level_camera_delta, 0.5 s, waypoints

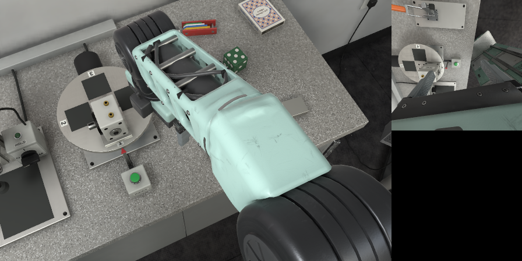R -65 647 313, 1 100 0, 66 -1 -75, 110. Camera 949, 0 91 40, 100 0 0

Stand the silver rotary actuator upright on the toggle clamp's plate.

R366561560501530500500
